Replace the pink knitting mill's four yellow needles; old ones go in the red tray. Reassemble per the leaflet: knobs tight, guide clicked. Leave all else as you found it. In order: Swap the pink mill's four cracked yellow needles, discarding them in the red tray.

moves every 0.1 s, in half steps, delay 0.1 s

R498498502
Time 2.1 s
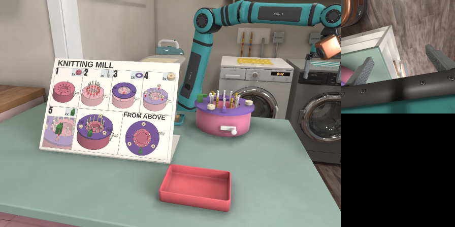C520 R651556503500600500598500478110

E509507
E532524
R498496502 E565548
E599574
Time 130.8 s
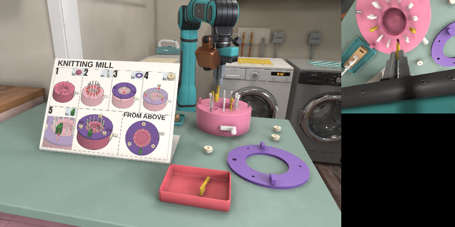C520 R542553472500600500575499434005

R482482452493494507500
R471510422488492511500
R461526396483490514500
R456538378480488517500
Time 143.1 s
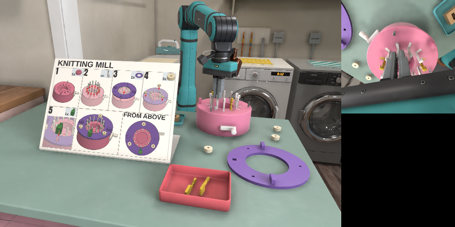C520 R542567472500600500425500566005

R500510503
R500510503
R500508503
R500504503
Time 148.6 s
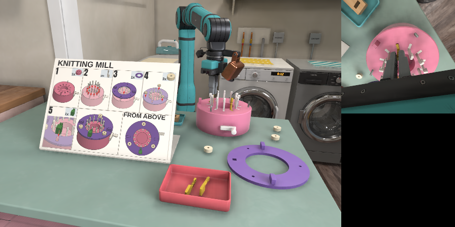C520 R541567491500600500566500575005

R500434503
R499424498499502498500
R498420491500504497500
R499426477497510497500
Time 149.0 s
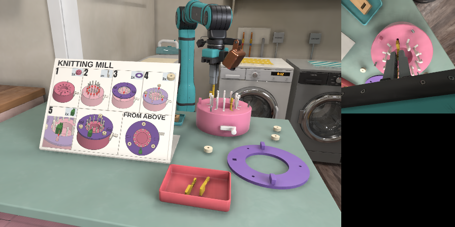C520 R541556491500600500566500575005

R496450442493522493500
R492474406486534488500
R489496378482544484500
R486510368478550486500
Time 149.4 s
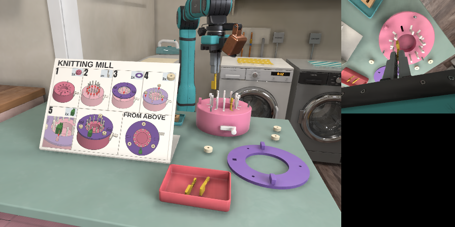C520 R540546481504600496575500566005

R486520363477552487500
R484528362476552489500
R479534363475548491500
R475536364475546494500
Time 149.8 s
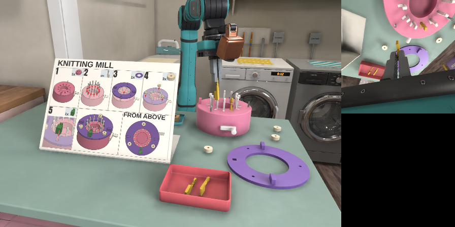C520 R538550456509598481592499539005

R467538365474544496500
R463540364476542496500
R458540364478540498500
R455538366478540499500
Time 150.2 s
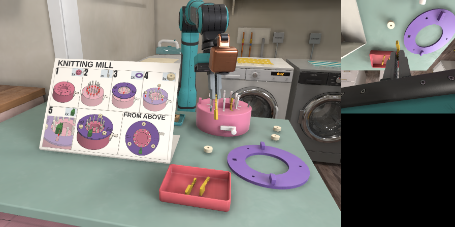C520 R532557430505594465599500512005

R455538365478540503500
R455538366478540504500
R454540367478538506500
R452540373478538505500
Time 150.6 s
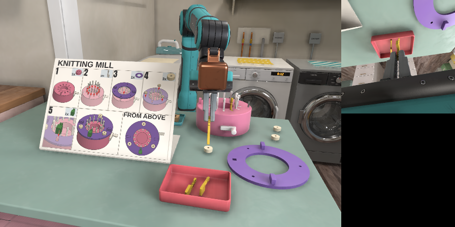C520 R524564405494589454599500486005

R457542388481534506500
R465546408485528504500
R478554440489518504500
R488558468493510503500
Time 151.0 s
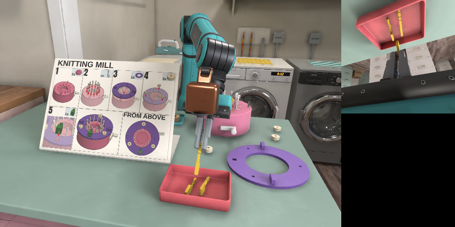C520 R517571386482583448594500467005

R496548489
R497532499
R499514503
hold
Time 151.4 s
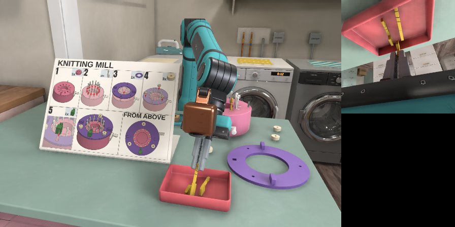C520 R515582379477581446592500461005

hold
hold
R498496501500500500515
hold
hold
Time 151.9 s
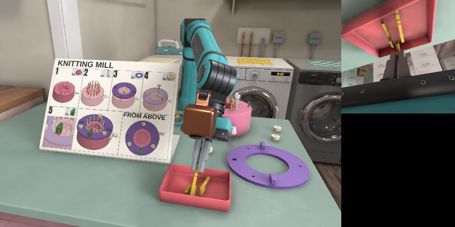C520 R515583379477581446592500461013

R499498503
R499496503
R499484503
R500470504500500500494
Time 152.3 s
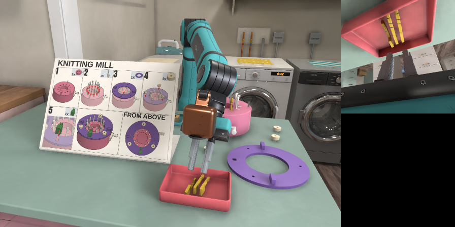C520 R515583379477581446592500461020

R505454522
R509446546502500499500
R514452585
R519466616504498498500
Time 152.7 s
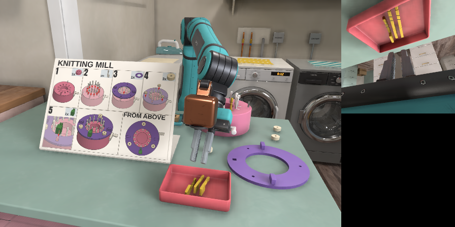C520 R516578381477581446592500461014

R522476638504498498500
R523478647
R521480651506500498500
R521482651
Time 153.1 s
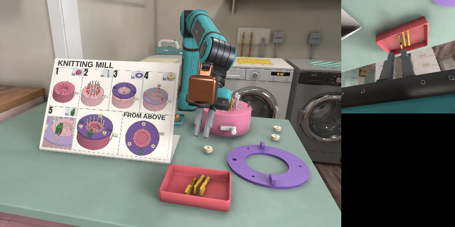C520 R519572402478582447592500462014

R523482651506498498500
R525480650506498498500
R525480650506498498500
R521482649506500498500
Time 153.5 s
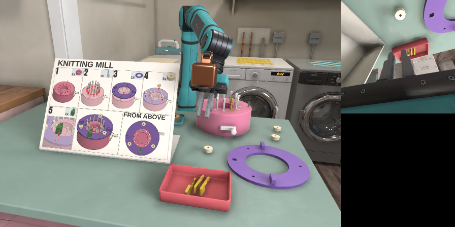C520 R524568433480583449593500463014

R521486643506500498500
R519488633507498497500
R502494618511496496500
R478498601517496493500
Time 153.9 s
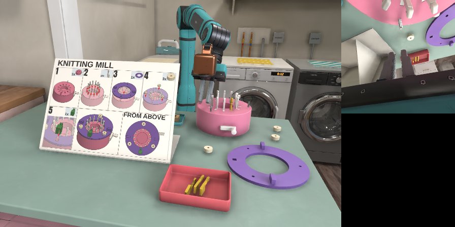C520 R528566459481585451593500463014

R438504588524494491500
R405508581534492489500
R385512576538488488500
R382514573540488488500
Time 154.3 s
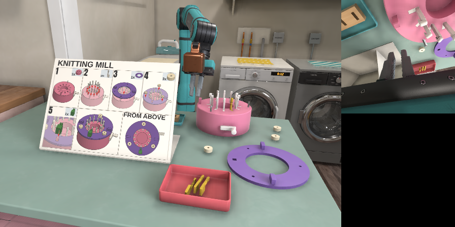C520 R519566477487592463594500467014

R381516573541488489500
R386516570541490490500
R399516562535490492500
R416514551530492494500
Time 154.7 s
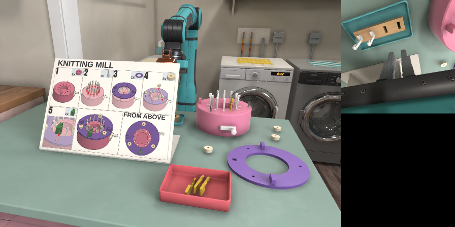C520 R498570490497599486597500474014

R445514534520494497500
R468516520
R486512509
R495504503502500500500
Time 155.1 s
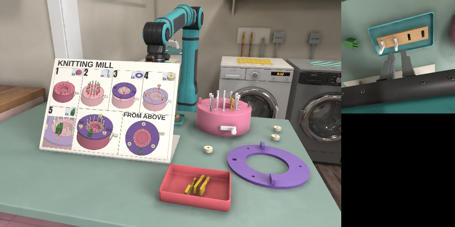C520 R487572497500600499598500478014

hold
R500498500
hold
hold
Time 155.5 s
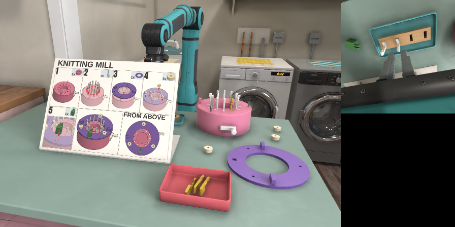C520 R486574498500600500598500478014

hold
R500506502
R501516504
R501530504
R501538504
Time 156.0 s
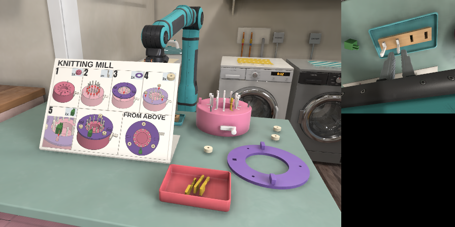C520 R486575498500600500598500478014

R501534504
R502522502
R502510502
hold
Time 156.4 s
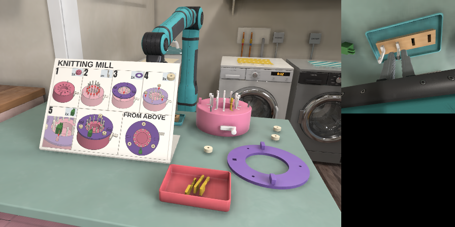C520 R486582498500600500598500478014

hold
R500498502500500500486
hold
hold
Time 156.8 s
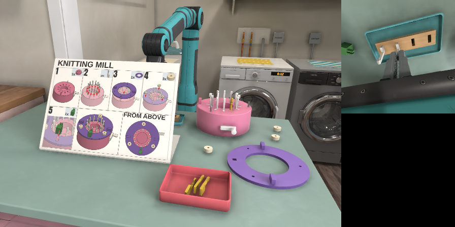C520 R486582498500600500598500478006

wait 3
R500490502
R500482502
R500472502
R500466502
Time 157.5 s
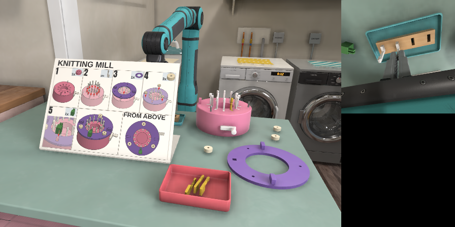C520 R486581498500600500598500478005

R504452501500496500500
R515438501500492500500
R544432497500476500500
R576432491500458500500
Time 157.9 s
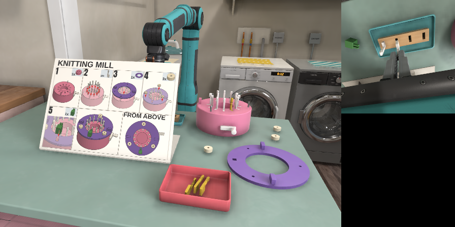C520 R487571498500600500598500482005

R601436488500444500500
R613438487500438500500
R618440488500436498500
R620442488500434498500
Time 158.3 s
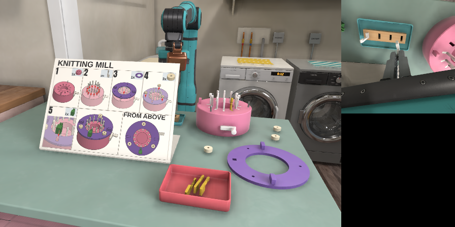C520 R506560495499600500599501517005

R620444486500434498500
R616448486501436498500
R607456488501442498500
R594466491499450497500
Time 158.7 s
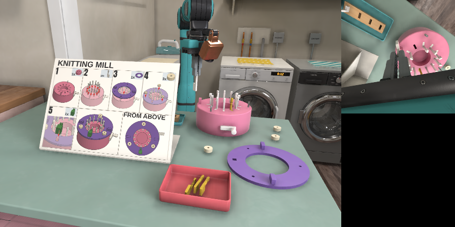C520 R527550493499600500583501555005

R572492493500460497500
R552518494500472497500
R531550497501482499500
R516566499
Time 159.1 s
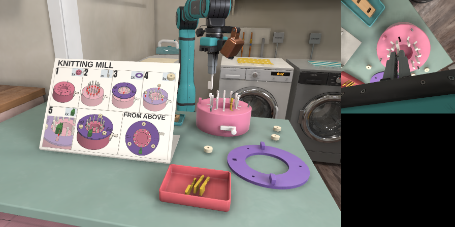C520 R540550491500600500568500573005

R506560500
R501542501
R500520503
hold
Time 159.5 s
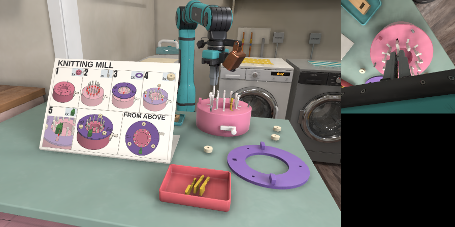C520 R541560491500600501566500575005

hold
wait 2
R497502503
R497506503
R500508503
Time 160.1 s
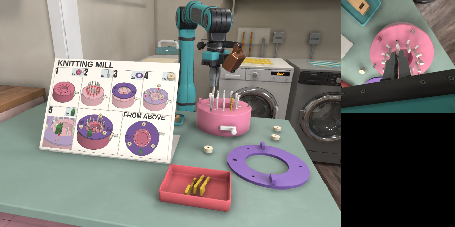C520 R541561491500600501566500575005

R500508503
R500510503
R500510503499502499500
R501510501
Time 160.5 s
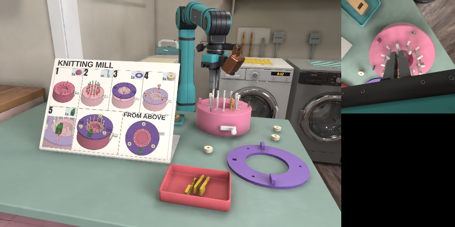C520 R541563491500600501566500575005

R500510503
R500510503
R500510503500500500500
R500508503
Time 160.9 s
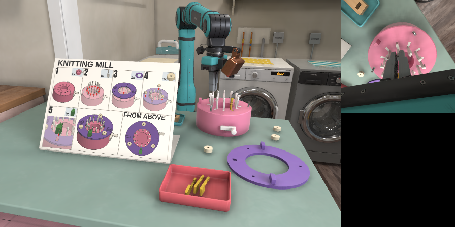C520 R541565491500600500567500574005

R500510503
R500510503
R501510501
R501510501
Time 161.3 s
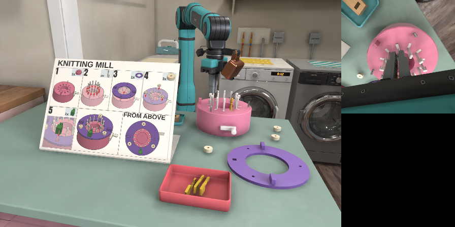C520 R541567491500600500567500574005

R500510503
R499510501
R499508501
hold
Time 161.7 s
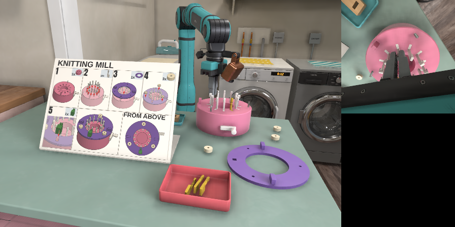C520 R541569491500600500567500574005

hold
R500498503
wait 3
R499498501500500500514
R499498501500500500509
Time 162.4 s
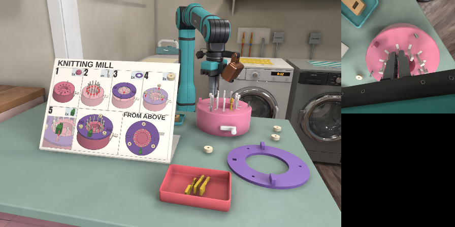C520 R541569491500600500567500574005

hold
hold
hold
R501494501
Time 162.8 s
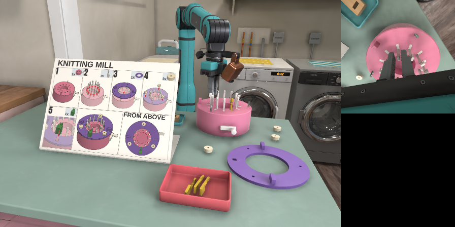C520 R541569491500600500567500574014

R501488501
R500474503
R500458503
R508448490500508500500
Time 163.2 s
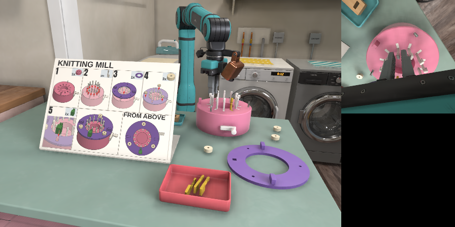C520 R541568491500600500567500574014

R520448474500520500500
R538466446500538500500
R551486424500554500500
R557502414500560500500
